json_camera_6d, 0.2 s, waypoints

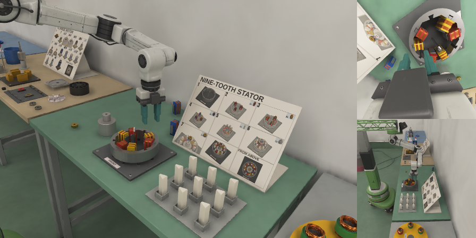R -103 -1 1028, -4 89 45, -88 18 -44, 39. Base. Camera 616, 5 -89 -46
{"arm": {"position": [-0.103, -0.001, 1.028], "rotation": [0.479, 0.418, -0.772, -0.877, 0.184, -0.445], "gripper": 0.039}, "base": [0.000, 0.000, 0.000]}

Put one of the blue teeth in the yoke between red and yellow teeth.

{"arm": {"position": [-0.072, -0.033, 1.061], "rotation": [0.625, 0.348, -0.699, -0.780, 0.260, -0.569], "gripper": 0.039}, "base": [0.000, 0.000, 0.000]}
